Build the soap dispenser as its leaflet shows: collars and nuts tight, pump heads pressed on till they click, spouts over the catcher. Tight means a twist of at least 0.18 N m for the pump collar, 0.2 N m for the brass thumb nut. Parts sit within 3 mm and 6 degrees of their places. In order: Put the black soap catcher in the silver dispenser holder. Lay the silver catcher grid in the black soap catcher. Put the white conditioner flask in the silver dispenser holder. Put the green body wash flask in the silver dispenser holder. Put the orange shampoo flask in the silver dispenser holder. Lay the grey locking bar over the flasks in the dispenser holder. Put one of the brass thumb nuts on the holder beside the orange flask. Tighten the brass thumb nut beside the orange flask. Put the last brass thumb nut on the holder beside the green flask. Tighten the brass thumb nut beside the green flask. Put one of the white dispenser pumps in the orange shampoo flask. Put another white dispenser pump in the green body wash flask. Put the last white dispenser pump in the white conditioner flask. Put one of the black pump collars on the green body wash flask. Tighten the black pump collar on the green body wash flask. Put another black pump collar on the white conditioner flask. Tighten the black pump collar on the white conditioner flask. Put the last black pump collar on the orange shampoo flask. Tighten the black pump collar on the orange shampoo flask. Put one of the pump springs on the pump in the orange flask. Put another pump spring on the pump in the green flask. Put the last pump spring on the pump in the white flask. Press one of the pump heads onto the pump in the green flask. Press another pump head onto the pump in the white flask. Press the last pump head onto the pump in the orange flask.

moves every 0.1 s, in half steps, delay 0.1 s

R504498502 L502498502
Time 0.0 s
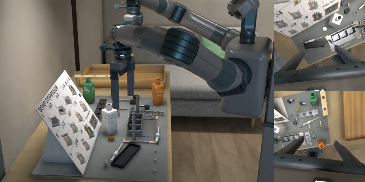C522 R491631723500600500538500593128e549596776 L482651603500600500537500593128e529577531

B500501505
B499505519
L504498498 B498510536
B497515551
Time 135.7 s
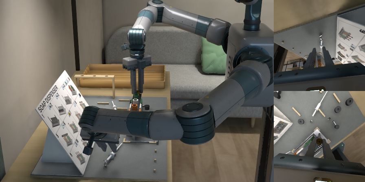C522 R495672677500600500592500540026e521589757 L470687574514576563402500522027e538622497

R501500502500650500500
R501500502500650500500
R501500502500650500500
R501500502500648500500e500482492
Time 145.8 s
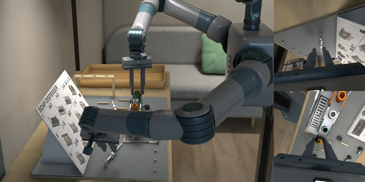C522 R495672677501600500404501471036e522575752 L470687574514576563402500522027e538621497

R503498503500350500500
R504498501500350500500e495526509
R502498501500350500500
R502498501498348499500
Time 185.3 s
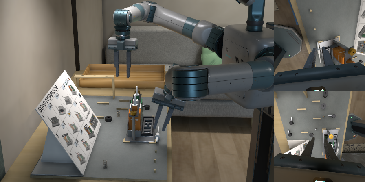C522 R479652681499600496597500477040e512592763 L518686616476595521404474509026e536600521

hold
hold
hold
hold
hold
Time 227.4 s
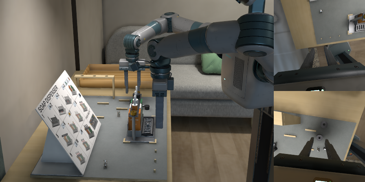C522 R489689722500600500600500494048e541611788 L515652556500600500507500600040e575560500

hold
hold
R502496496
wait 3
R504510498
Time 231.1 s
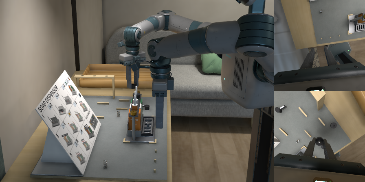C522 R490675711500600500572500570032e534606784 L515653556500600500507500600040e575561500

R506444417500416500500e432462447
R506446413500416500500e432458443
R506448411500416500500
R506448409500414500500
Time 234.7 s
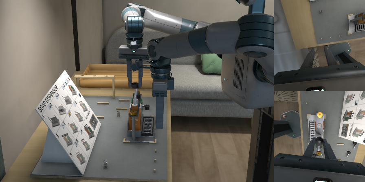C522 R493655649500600500402500518032e494591734 L515653556500600500507500600040e575561500

R504524500
R504516500
R502510500
R502508500
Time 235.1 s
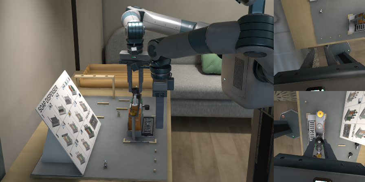C522 R494659649500600500402500518032e494593734 L515653556500600500507500600040e575561500

hold
hold
hold
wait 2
R502500502
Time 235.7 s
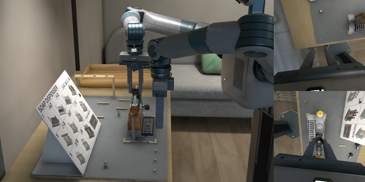C522 R494659649500600500402500518032e494594734 L515653556500600500507500600040e575561500

R502502502
R502506502
R502508500
R502510500e498502494
hold
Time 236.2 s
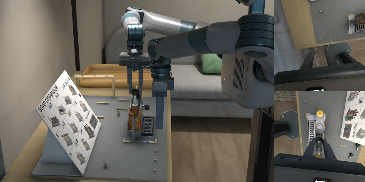C522 R493660649500600500402500518032e494594734 L515653556500600500507500600040e575561500

hold
hold
hold
R502510502
R502522502
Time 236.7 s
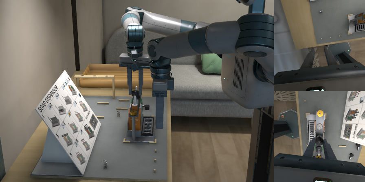C522 R493661649500600500402500518032e493594734 L515653556500600500507500600040e575560500

R502528504
R502526502
R502518502
R504512500
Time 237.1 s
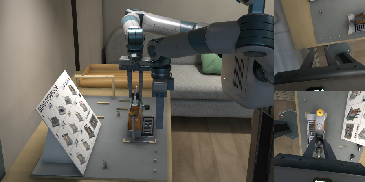C522 R493666649500600500402500518032e493597734 L515653556500600500507500600040e575560500

R502506500
R502504500500500500514
R502504500500500500508
hold
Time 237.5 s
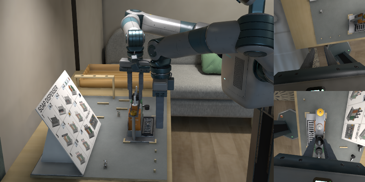C522 R494667649500600500402500518038e493597734 L515652556500600500507500600040e575560500

hold
hold
hold
R502500502
R502504502
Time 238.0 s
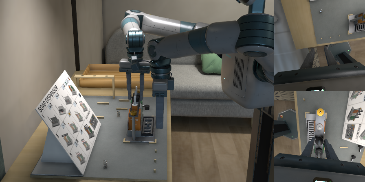C522 R494667649500600500402500518040e493598734 L515653556500600500507500600040e575560500

hold
R502502500502500500460
R502500500
hold
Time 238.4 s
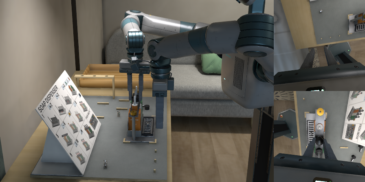C522 R493668649500600500402500518032e493598734 L515653556500600500507500600040e575560500

hold
R502500502500508500500
R502500502500546500500
R502500502500592500500e502488500
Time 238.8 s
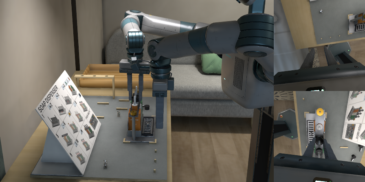C522 R493668649500600500402500520032e493598734 L515653556500600500507500600040e575560500

R504500500500626500500
R504500500500642500500
R504500500500646500500
R502500500500648500500e500490496
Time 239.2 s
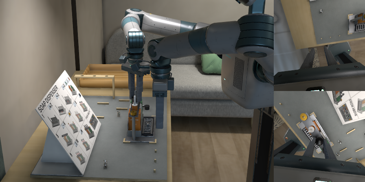C522 R494668649500600500436500577032e493596734 L515653556500600500507500600040e575561500

R502500500500648500500
R502500500500650500500e502482496
R502500502500650500500
R502500502500650500500
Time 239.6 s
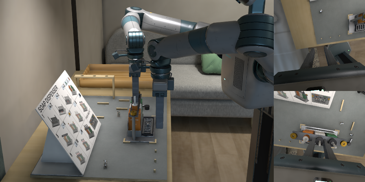C522 R494668649500600500526500597032e494593733 L515653556500600500507500600040e575561500

R502500502500648500500e502486498
R502500502500648500500
R502500502500648500500
R502500502500648500500e502486498
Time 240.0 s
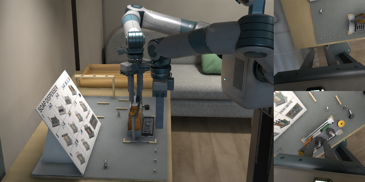C522 R494668649500600500584500555032e494592733 L515653556500600500507500600040e575561500

R502500502500650500500
R502500502500650500500
R502500502500650500500e502484496
R502500500500648500500
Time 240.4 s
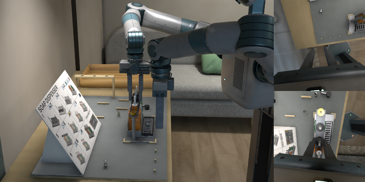C522 R494668649500600500597500474032e494589733 L515653556500600500507500600040e575561500

R502500500500648500500
R502500500500648500500e502482494
R502500502500648500500
R504500502500648500500
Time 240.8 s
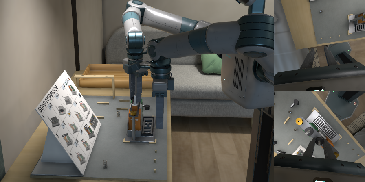C522 R493669649500600500545500411032e495587733 L515653556500600500507500600040e575561500

R504500502500648500500
R504500502500650500500e502484494
R502500500500650500500
R502500500500650500500e503476492
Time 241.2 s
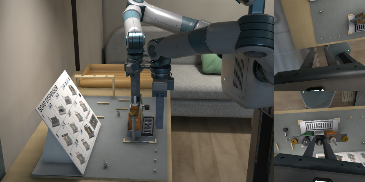C522 R494669649500600500464500407032e495584732 L515653556500600500507500600040e575561500

R502500500500648500500
R502500500500614500500
R502500500500570500500
hold
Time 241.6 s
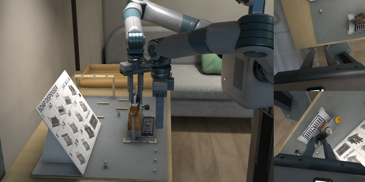C522 R493669649500600500410500457032e496580731 L515653556500600500507500600040e575561500

hold
hold
hold
R502500500500498500514
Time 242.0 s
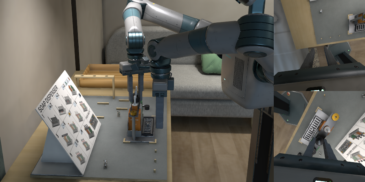C522 R493669649500600500406500465032e496580731 L515653556500600500507500600040e575561500

R502500500500498500512
hold
hold
R502496502500486500500
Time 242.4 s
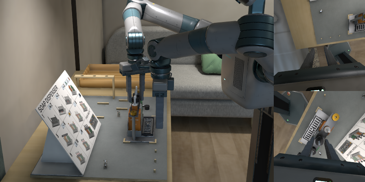C522 R493669649500600500407500464044e496580731 L515653556500600500507500600040e575561500

R502496502500444500500
R502498502500400500500e496514504
R502500500500368500500
R502500500500356500500
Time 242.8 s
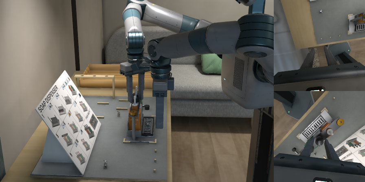C522 R494669649500600500431500428044e496582731 L515652556500600500507500600040e575561500

R502498500498352500500e496520504
R502498500498352500500
R502498502500352500500
R502498502500350500500e494522500
